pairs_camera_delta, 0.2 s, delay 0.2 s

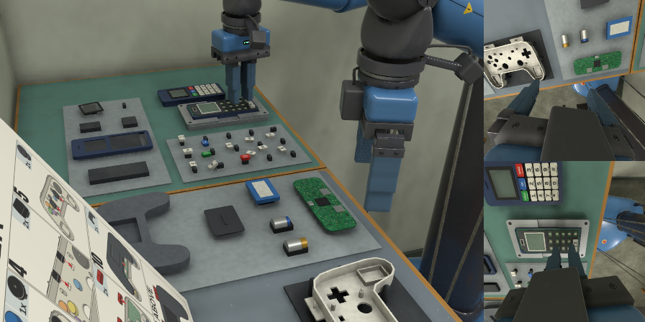R -3 -125 994, -1 86 52, 88 -24 42, 18. L 154 17 631, -1 86 52, 8 -51 85, 94. Camera 448, 1 -86 -51

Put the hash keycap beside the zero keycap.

R: position x=-16 y=+15 z=-26 rotation rx=+0.3 ry=-13.9 rz=-8.3 | L: position x=+0 y=+0 z=+0
